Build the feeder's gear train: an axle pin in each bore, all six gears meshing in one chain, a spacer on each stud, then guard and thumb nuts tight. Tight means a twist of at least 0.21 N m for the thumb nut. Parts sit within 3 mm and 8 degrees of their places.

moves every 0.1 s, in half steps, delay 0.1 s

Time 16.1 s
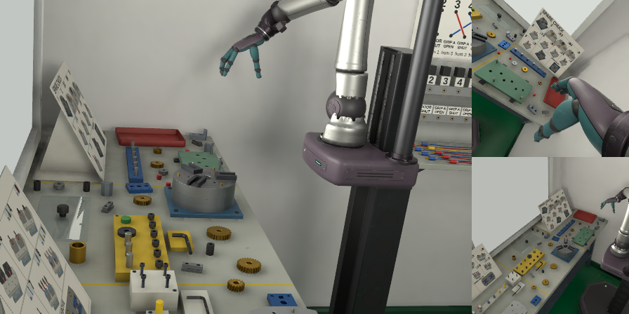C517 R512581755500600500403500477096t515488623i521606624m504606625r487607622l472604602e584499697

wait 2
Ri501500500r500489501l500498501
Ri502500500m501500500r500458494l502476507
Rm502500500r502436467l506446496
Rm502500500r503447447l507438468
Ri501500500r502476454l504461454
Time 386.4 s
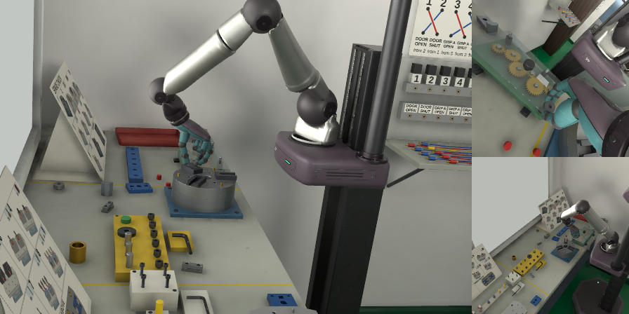C517 R481637685500600501593500536019t513530624i524563625m507567625r490542556l478542551e516524651

R503500500497516500500
Rt508527490m498484494r499501500
hold
R503498497500502500500
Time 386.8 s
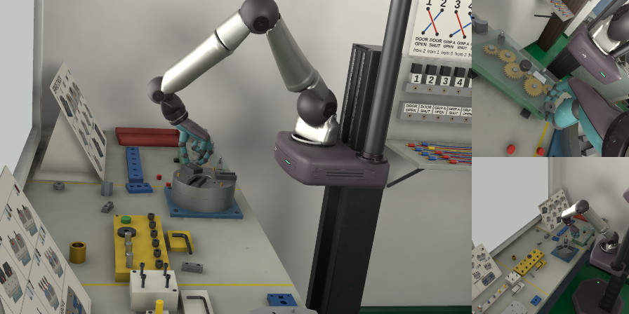C517 R481637685500600500596500527019t511530624i524562625m507568625r490542556l478542551e515525652

hold
hold
Rt509527489
hold
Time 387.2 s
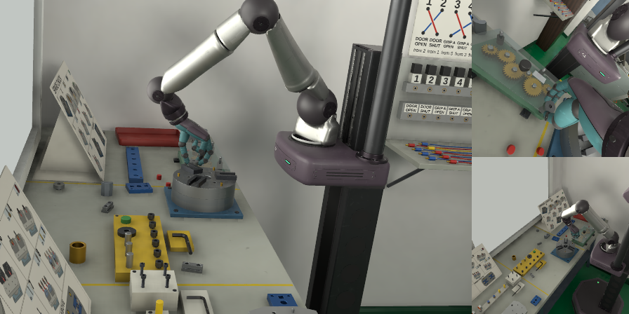C517 R481637685500600500596499527019t512530624i524562625m505567625r489543556l478542551e515525652

R503500500500502500500
R503500500500508500500
R503500500500512500500
R503498500499516502500
R503498500499518502500t510527490
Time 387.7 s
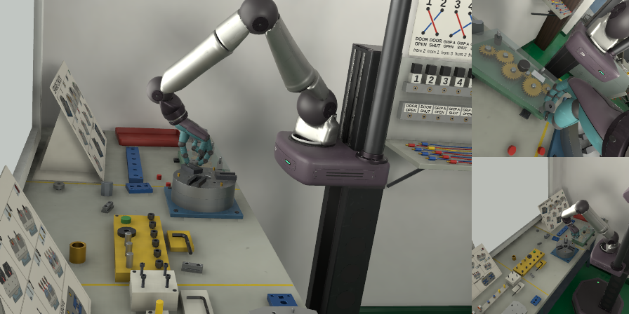C517 R481637685501600500597499523019t512530623i524562625m505567625r489543556l478542551e515525652

R503498500499520502500
R503500500500520500500
R503500500500520500500t512528489
R503498500500520500500
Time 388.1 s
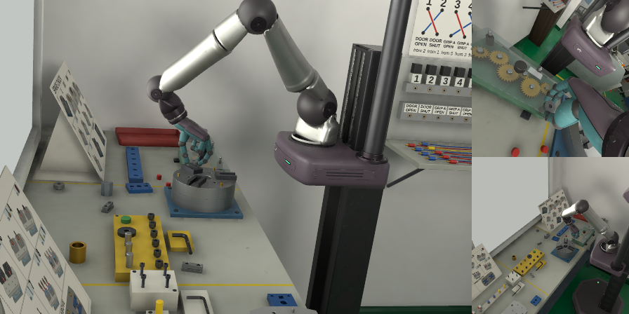C517 R481637685500600500599500515019t511530623i525562625m505567625r489543556l478542551e514525653

R503498500500520500500
R504498498500520500500
hold
Rt515528489m501484493
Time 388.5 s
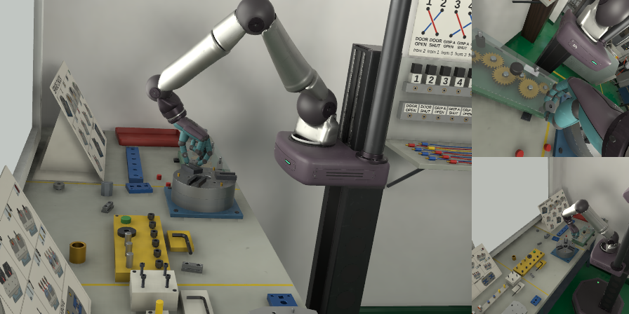C517 R481637685500600501600500505019t510530623i525562625m505567625r489543556l478542551e513526654

R503500497497506500500
Rt508528488i497487495m500481492
Rt500524490
hold
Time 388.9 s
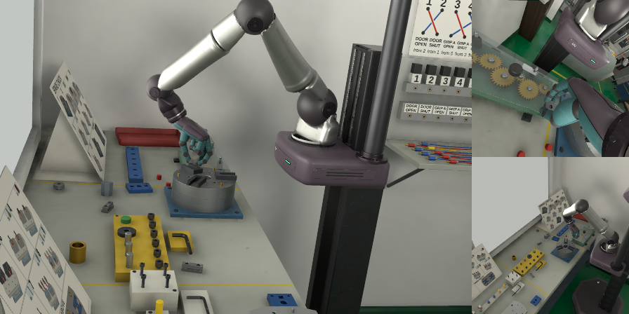C517 R481637685500600500600500503014t523534623i524560624m506567625r489543556l478542551e512526654

R501498496500502500500t499524490m500481492
hold
Rt499512496i498494498m500490497
Rt501500500i500501500m500499500
Rt500498500i500502500m500502500
Rt500496500i500504500m500504500
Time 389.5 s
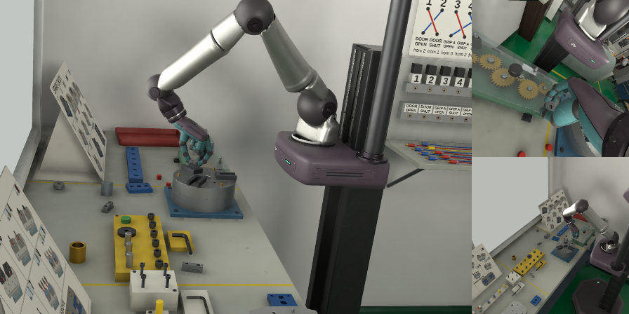C517 R481637685501600500600499502017t522532623i525561625m505569626r489543556l478542551e512526654

Rt498493500i500507500m500505499r500499502l500499501
Rt495491501i500508501m501505500r500500504l500500503
Rt495494501i499506500m501500500r500499505l500499504
Rt495497500i499503500m501497500r500499503
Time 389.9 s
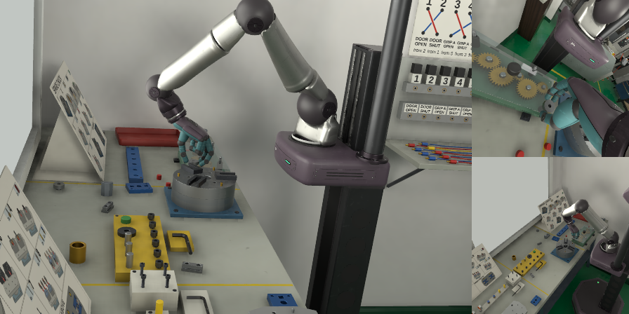C517 R481637684501600500600499502032t518524624i525570625m506574625r490542560l478541554e512526654

Rt497493500i499506500m500503500r501497504l501498505
Rr501498504l501498503
Rm500505500l501499503
Rr500500502
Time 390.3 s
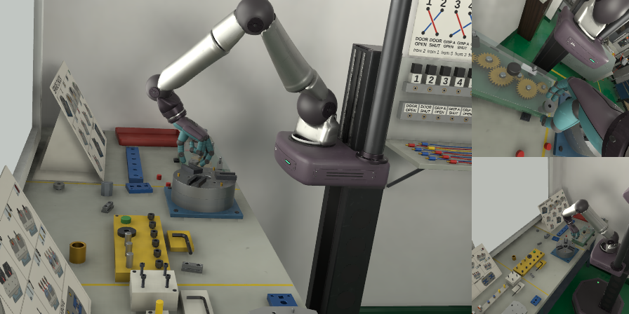C517 R481637685501600500600499502042t515519624i524575625m506576625r490540564l479539558e512526654

Rr500500502l500500501
Rl500500501
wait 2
R502500501500494500500
R503500500500486500500
R503500500500474500500
R503498500499466502500
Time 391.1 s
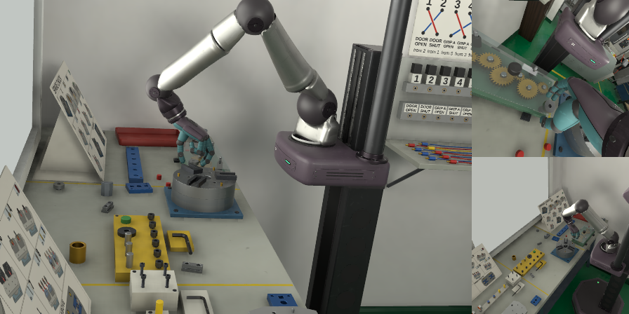C517 R481637685501600500600499506044t515517624i524576625m506576625r491540566l479539559e513526653

R503498500500460500500
R503498500500458500500
R503500500500458500500
R503500500500458500500
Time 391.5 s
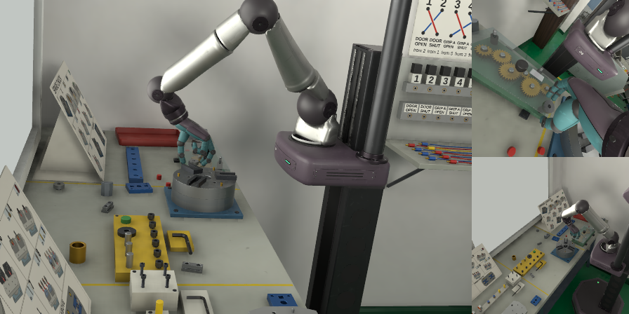C517 R481637684500600500596500527044t515517624i524576625m506576625r491540566l479539559e516525651

R503500500500458500500
R503500500500458500500
R503498500500464500500
R503498500500472500500
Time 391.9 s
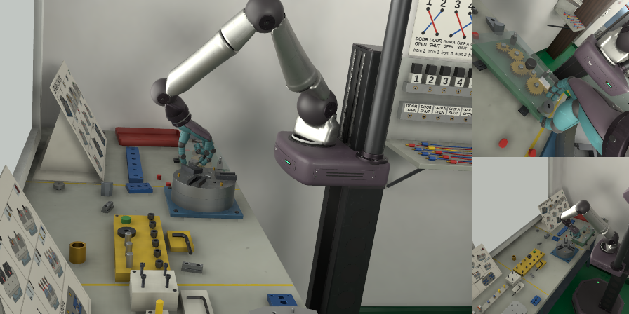C517 R482637684500600500588500547044t515517624i524576625m506576625r491540566l479539559e518524650

R502498501500482500500
hold
hold
hold
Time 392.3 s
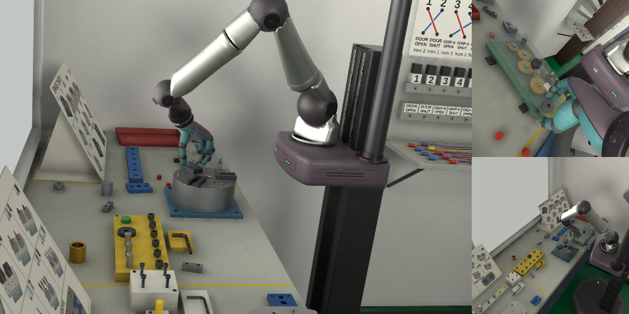C517 R482637684501600500582499558044t515517624i524576625m506576625r491540566l479539559e520523649

Rt500505500i500496500m500495500
Rt500507499m500496499r500500499
Rt500504500m500496500r499500500
Rt500508499i499496499m500496499r500501499l500500499
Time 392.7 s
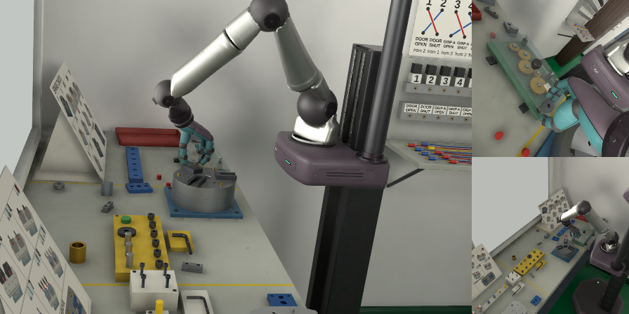C517 R482637684501600500582499558034t515523624i524572625m506572625r490540566l479539559e520523649

Rt500499501i500499500m500499501r500501500l501500500
Rt500505499i500496499m500497499r500500499l500500499
Rt500502501i500497501m500496501r500500501l500500501
hold
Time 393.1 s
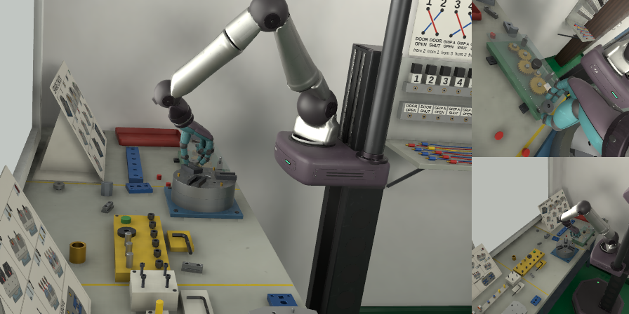C517 R482637684501600500582499558028t515526624i524568625m506569625r490540565l479539559e520523649

Rt500497501i500497501m500496501
Ri500495500m500495500
Ri500494500m500494500
Rt500506499i500497499m500497499
Rt501518495i499492497m500493496r500500498l500500498
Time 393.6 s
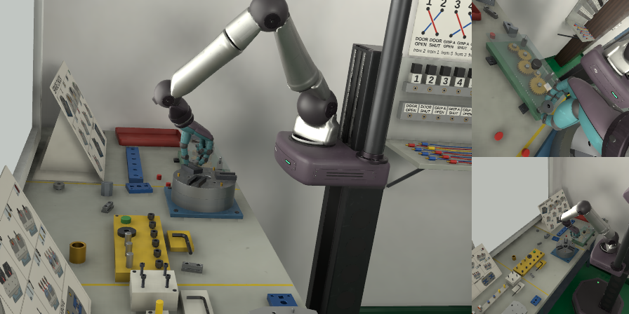C517 R482637684501600500582499558026t515523625i524565626m506564626r490540566l479539560e520523649

Rt502528491i498488495m500488494r500500497l501500497
Rt503529489i498485495m500486493
Rt502528490m499485494r500500497l501501497
Rr500500497
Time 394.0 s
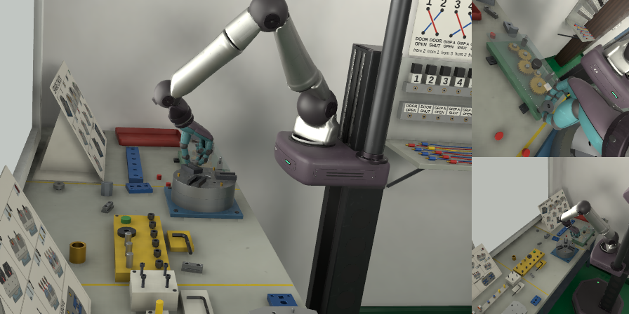C517 R482637684501600500582499558021t516528624i524564625m507564625r490540564l479539557e520523649

Rl500500498
Rr500500497l500500498
hold
Rr500500497l500501498
hold
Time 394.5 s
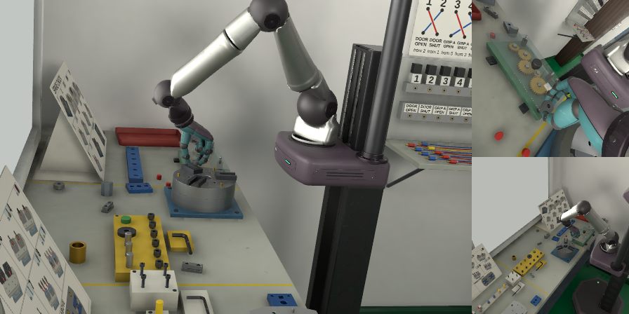C517 R482637684501600500582499558020t516528624i524564625m505564625r491540559l479540553e520523649

Rr500501498l500501498
R502498501
R502496501
R502494501r499501499l500501499
R502492501
R502492501
R502490501i497485495r500501499
hold
R502490501
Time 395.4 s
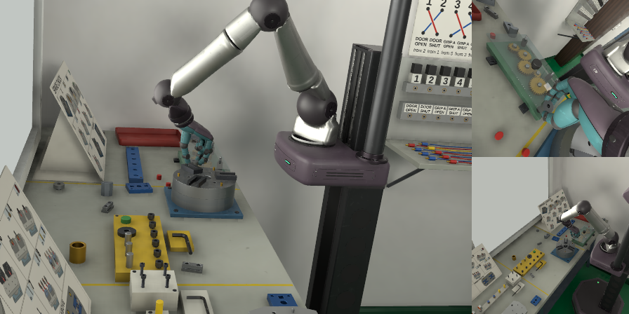C517 R482636684501600500582499558020t516528624i524564625m505564626r490542556l478542551e521522649

hold
R502490501
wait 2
R502488501
hold
R502486501
R502484501
hold
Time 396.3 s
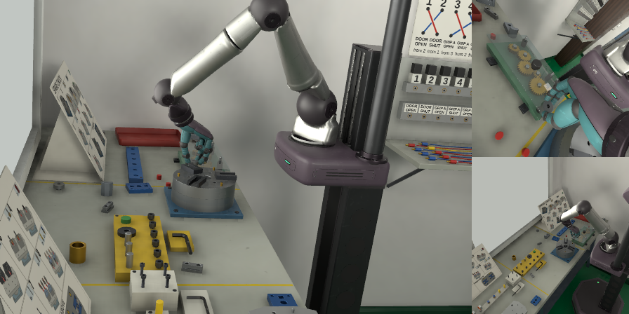C517 R482636684501600500582499558020t516529624i524564625m505564626r490542556l478542551e521522649

hold
Rt500526490m500484492r500501500
Rt502523491i498489496m500486494
Rt502524490
hold
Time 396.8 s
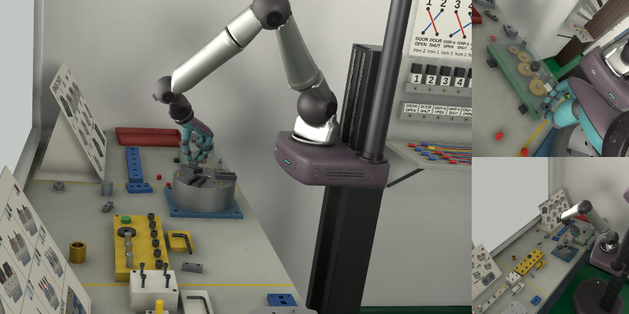C517 R482634684501600500582499558011t516535623i523559624m505563626r490543556l478542551e522521649

hold
R503490500t502523491m500486493
R503478500t501516494i499493497m500490495r500499502l500499501
R499460504499494502500t500496500i500507500m501504498r500496504l501499502
R495448509499488502500t499481502i500516501m501512500r500498508l501498507
R491458521500478500500t499473505i501520503m501520504r500499507l500498505
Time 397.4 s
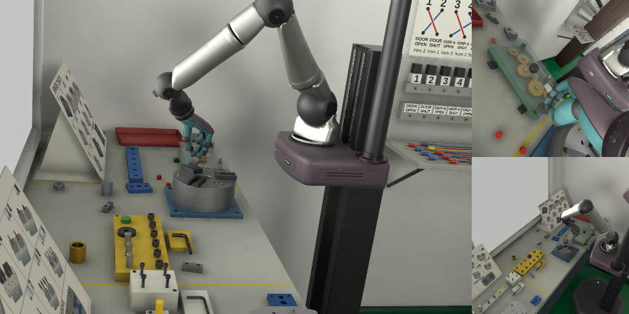C517 R481630684500600500581500559004t516541621i523560623m506560623r490541559l479541552e523520650

R485470531500468500500m500512502r500500505l500499503
R481478539500460500500i500504500l500500502
R480482543500456500500r500500502
R479482545500454500500
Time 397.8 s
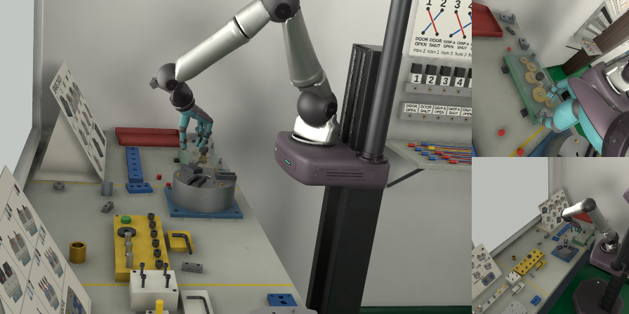C517 R479625689500600500569500572043t515518625i524576626m506576626r490540565l479540558e527516653

R479482545500452500500l500500501
R477480543500452500500
R479482545500452500500
R477482546502452501500l500499501
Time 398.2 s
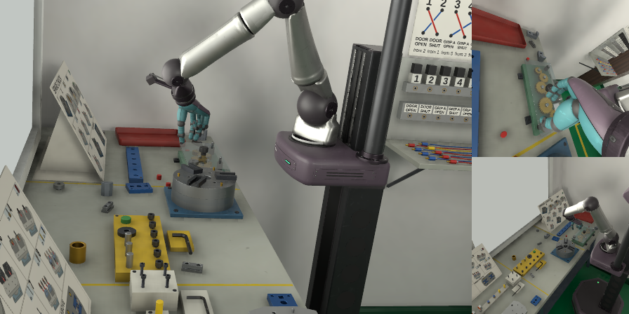C517 R475622695501600500548500588043t515517625i523576625m506576626r490540566l479540559e530514655

R477482546502452501500
R474484551502452501500
R468488557500452500500
R462492565500452500500
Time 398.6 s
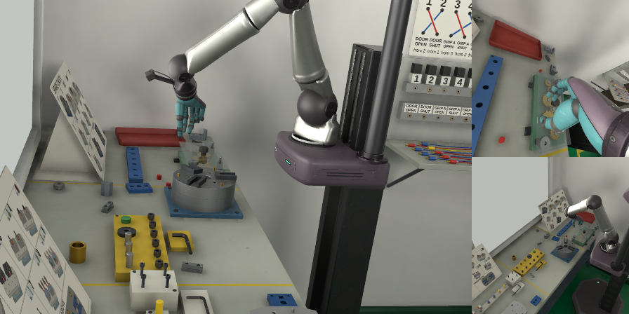C517 R471620703500600500522500597043t515517625i523576625m506576626r490540566l478539560e533511659

R458496569500452500500
R455496570502452501500
R454496571500452503500
R454496571500452503500
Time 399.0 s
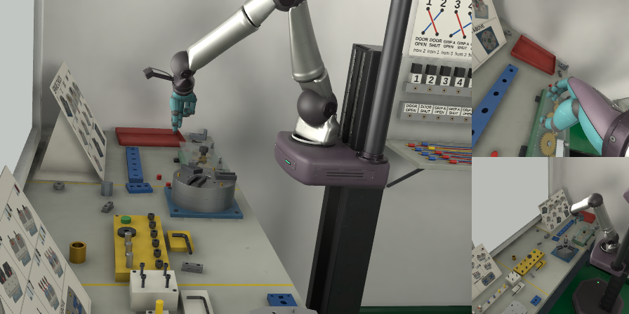C517 R464619714501600500495500600043t515517625i523576625m506576626r490540566l478539560e531510663

R454496571499452502500
R455496570502452501500
R455496570502452501500
R457496571502452501500
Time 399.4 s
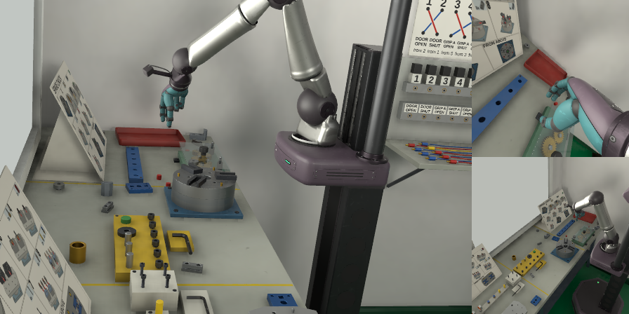C517 R455619726501600500466500594043t515517625i523576625m506576626r490540566l478539560e528509672

R457496571499452502500
R456496572499454502500
R456494572499454502500
R453498573500452503500
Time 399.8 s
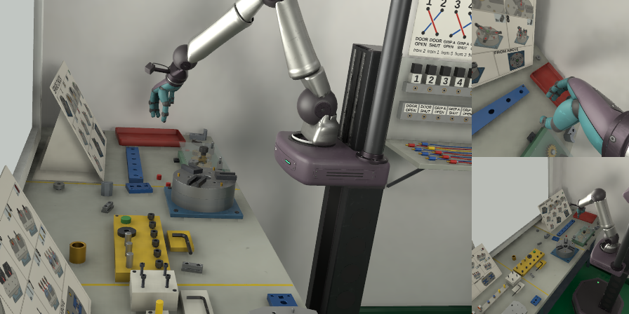C517 R449619736501600500445501583043t515517625i523576625m506576626r490540566l478539560e526509680

R447500573500452503500
R436504574500452503500
R425508575500452500500
R416512576500452500500
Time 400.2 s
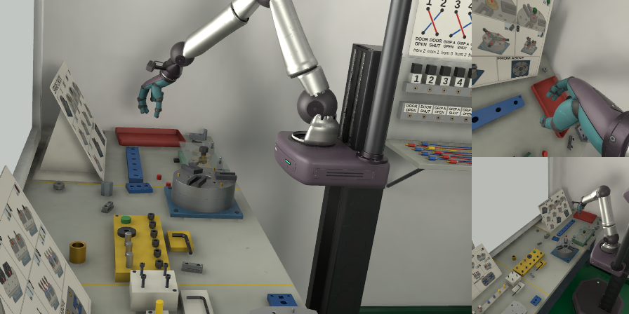C517 R440619748501600500425500566043t515517625i523576625m506576626r490540566l478539560e523511697

R414512576499452502500
R414512576497452503500
R415512575499452504500
R413512574500452503500e489608642
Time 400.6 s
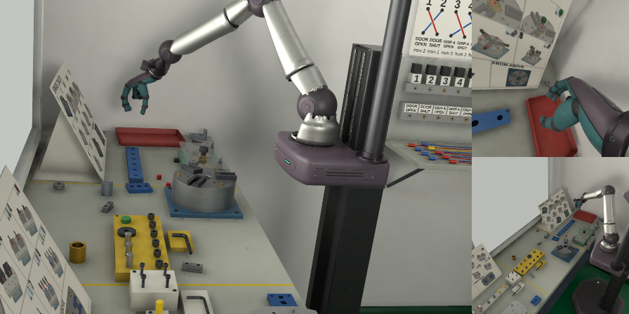C517 R426622760502600500410501543043t515517625i523576625m506576626r490540566l478539560e521520721

R413514574500454503500e479624626
R411522570499458502500
R412536562499464502500
R413552545499474502500
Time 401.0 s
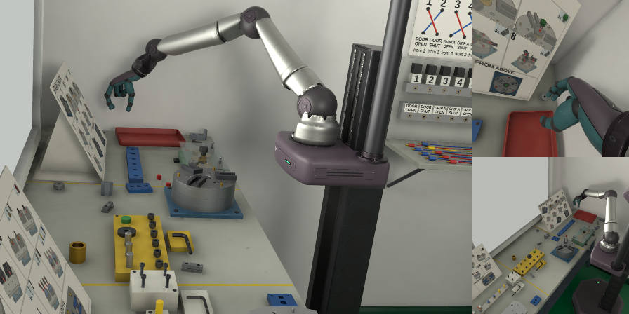C517 R411624772501600501402501519043t515517625i523576625m506576626r490540566l478539560e518538742

R422562529499482502500
R441566518500490503500
R460564514500494503500
R478556511
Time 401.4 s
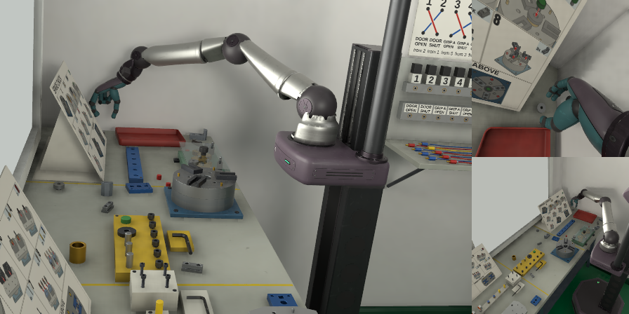C517 R398634777501600500400501508043t515517625i523576625m506576626r490540566l478539560e507560746

R491544508
R497526503
hold
hold
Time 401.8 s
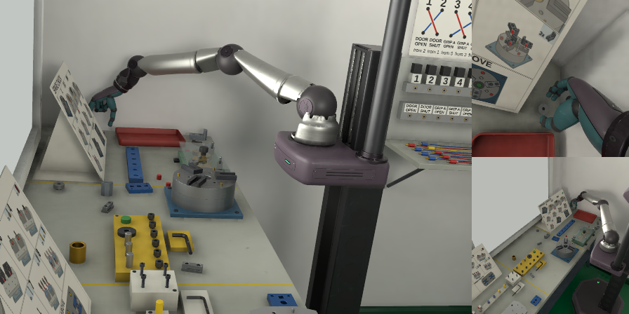C517 R396642778500600500400500508043t515517625i523576625m506576626r490540566l478539560e503569746

hold
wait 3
R504496495
hold
hold
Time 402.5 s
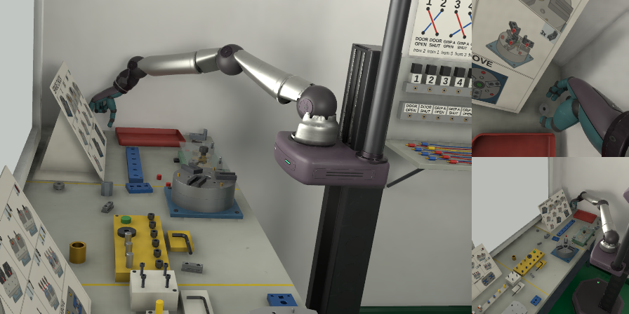C517 R396642778500600500400500508043t515517625i523576625m506576626r490540566l478539560e503569745

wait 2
R502502501
R500506503
R499512504
R499516507
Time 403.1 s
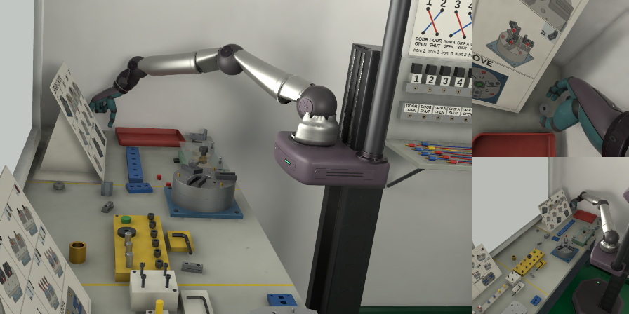C517 R396642778500600500400500508043t515517625i523576625m506576626r490540566l478539560e503570746

R501520506
R502522504
R502524501
R502522501
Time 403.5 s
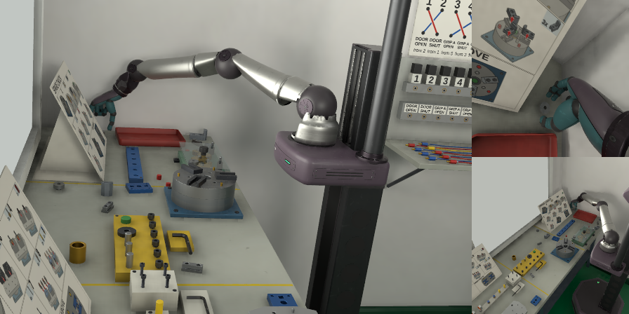C517 R396646779500600500400500508043t515517625i523576625m506576626r490540566l478539560e502573745

R503520500
R501516498
R501510498
hold
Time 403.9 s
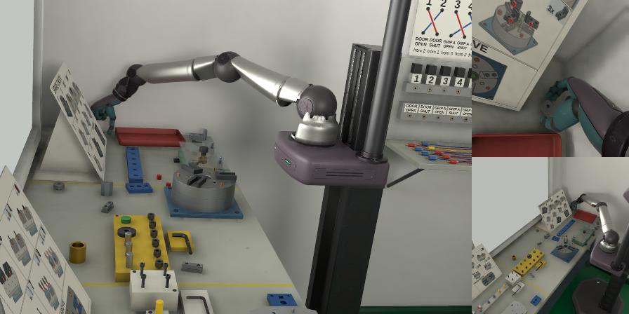C517 R396649780500600500400500508043t515517625i523576625m506576626r490540566l478539560e501576745

hold
Rt500505500i500495500m500495500
hold
Rt500502500i501500500m500499500
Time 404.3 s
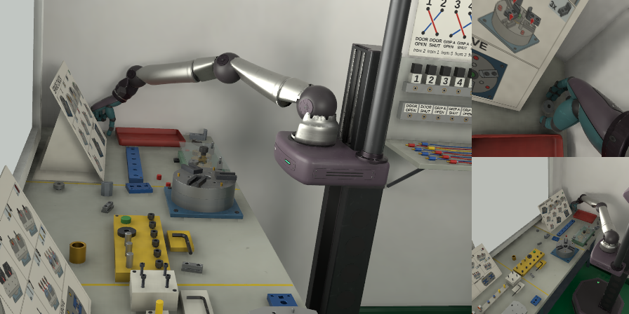C517 R396650780500600500400500508039t515519625i523574625m506574626r490540566l478539560e501576745

Rt500507499i500498500m500497499r500500499l501501499
Rt500505500i500495500m500495500l501500500
Ri500495500m500495500
Rt500504500i500495500m500496500
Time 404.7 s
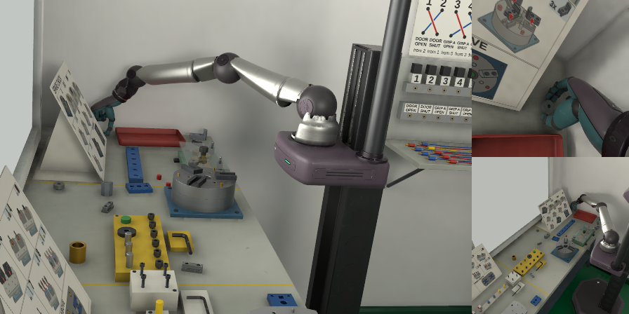C517 R396650780500600500400500508031t515525624i524571625m506570625r490540566l479539559e501576745

Rt500505500i500495500m500495500
Ri500495500m500495500
Rt500501500i500499500m500499500
Rt500507498i499498499m500498498l500500499
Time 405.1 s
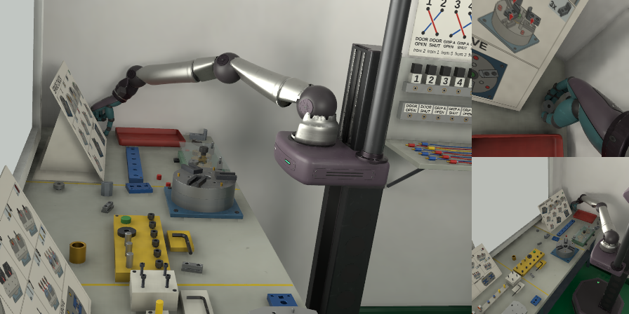C517 R396650780500600500400500508023t515527625i524565626m506566626r490540566l479539560e501576745

Rt501514496i499495498m500495497r500500497l500500497
Rt501518494i499492497m500492496
Rm500492497r500500497l501500497
Ri499491498m500491497r500500497l501501497
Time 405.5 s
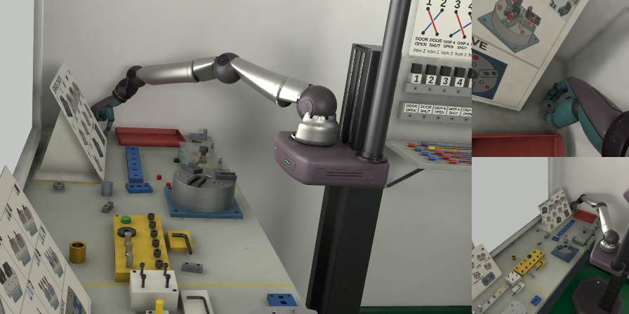C517 R396650780500600500400500508021t515529624i524565625m506566625r490540563l479539557e501576745

hold
Rr500500497l500500498
Rr500500497l500500498
hold
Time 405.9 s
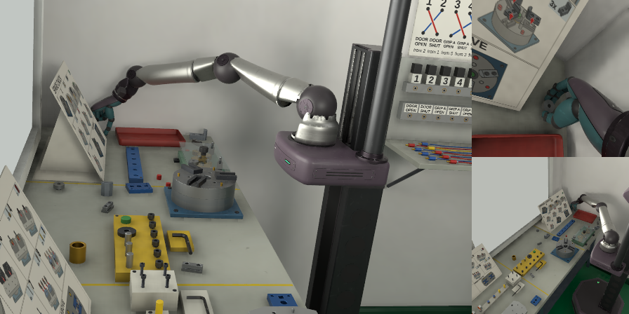C517 R396650780500600500400500508021t515529624i524565625m506566625r491540560l479539554e501576745

hold
R503490497r499501498l500501499
R504480495
R504468495
R504458495t502516495r500501499l500501499
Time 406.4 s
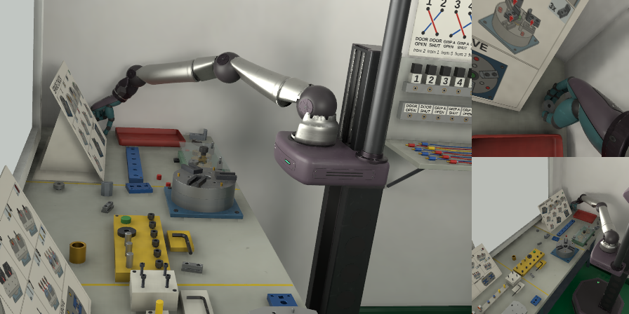C517 R396649780500600500400500508021t515529624i524565625m506566625r490541557l479540552e502575745

R505446494
R508438491
R522430482r500502499
R540430473
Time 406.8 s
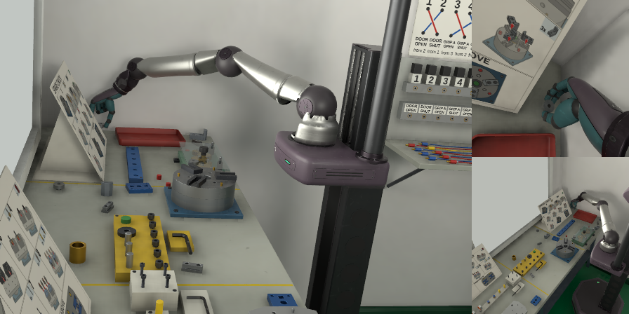C517 R396641779500600500400500508021t516529624i524565625m506566625r490542557l478541551e504567745

R561428464
R574428457500498500500
R588438453500490500500
R596454450498482499500e591414518
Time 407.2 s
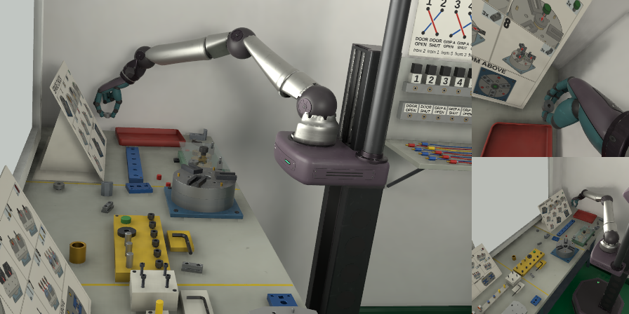C517 R405629773499600500400499507021t516529624i524565625m506566625r490543556l478541551e515549747

R605470449498474499500e595434527
R609478450498468499500e598450529
R609482450500466500500e598460529
R610484451500464500500
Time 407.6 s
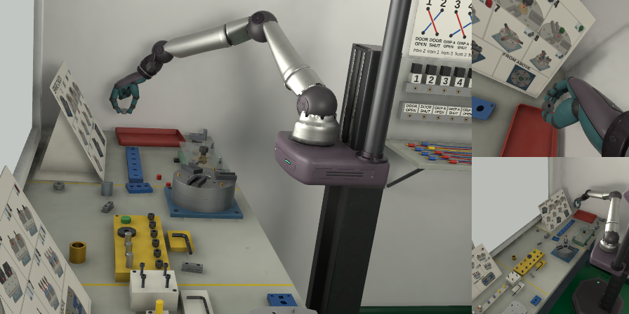C517 R419625766500600500400500496021t516529624i524565625m506566625r490543556l478541551e526540750

R610486451500462500500
R610488451498462499500
R611490454498464499500
R612492455498464499500
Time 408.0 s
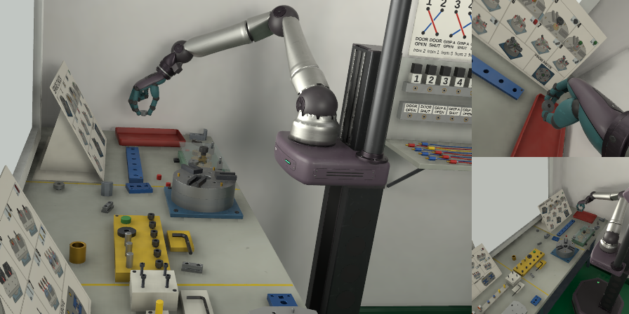C517 R439623758500600501404500474021t516529624i524565625m506566625r490543556l478541551e546534754

R611494457498466499500
R611496457498466499500
R613496458498466499500
R613498458500466500500
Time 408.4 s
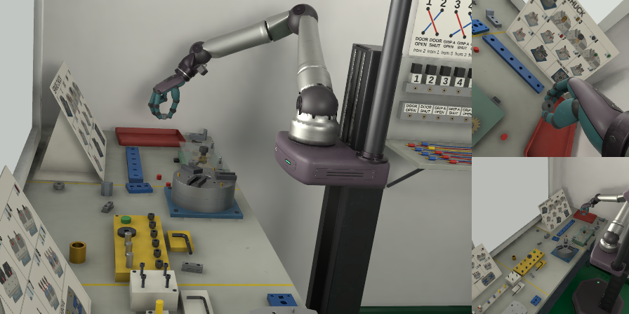C517 R455622752500600500409500458021t516529624i524565625m506566625r490543556l478541551e557533756

R614498459500466500500
R614498459500466500500
R609502463498468499500e564470470
R599506471498472499500e530440442
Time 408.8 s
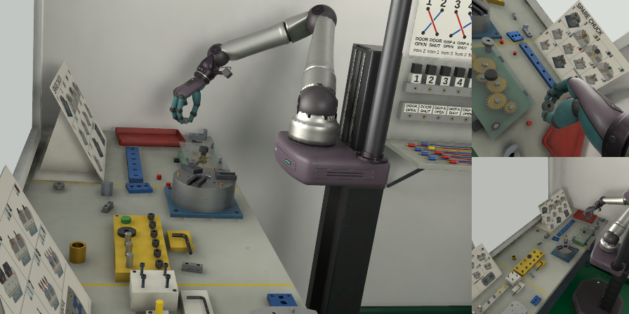C517 R473622745500600501419500442021t516529624i524565625m506566625r490543556l478541551e572532755

R586512480498476499500e503428430
R574516492497480500500e494440438
R562518497499484502500e493458455
R551518501500488500500e494472469
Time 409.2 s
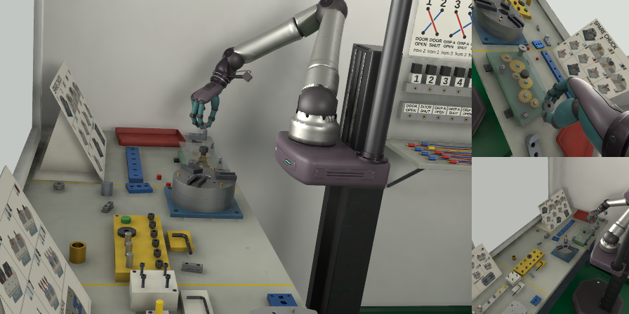C517 R488624741500600500428500431021t516529624i524565625m506566625r490543556l478541551e576522746

R537518499500492500500e494484482
R524516499e492492491
R514512499
hold
